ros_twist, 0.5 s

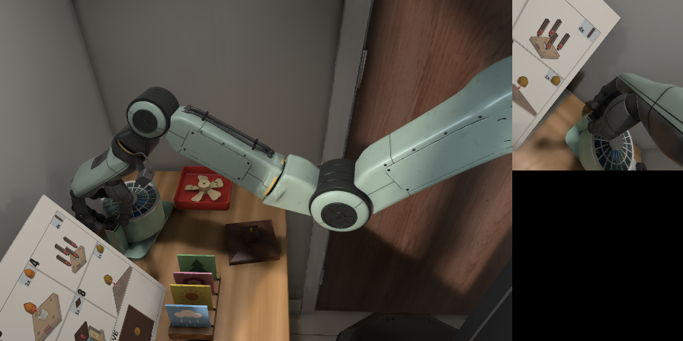R 777 -83 864, 0 0 -100, 99 11 0, 27, tips 19 33 149, 31 79 150, 8 79 150, -13 48 80. Base. Camera 466 412 1426, 3 -76 -65, -100 -4 0

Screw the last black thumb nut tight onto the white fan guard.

twist: {linear: {x: 0.000, y: 0.000, z: 0.001}, angular: {x: -0.02, y: -0.02, z: 1.18}}
gripper: {position: 0.027}
thumb: {thumb_x: 0.000, thumb_y: 0.000, thumb_z: 0.000}
index: {index_x: 0.000, index_y: 0.000, index_z: 0.000}
middle: {middle_x: 0.000, middle_y: 0.000, middle_z: 0.000}
ring: {ring_x: 0.000, ring_y: 0.000, ring_z: 0.000}
cmd_vel: {linear: {x: 0.000, y: 0.000}, angular: {z: 0.000}}
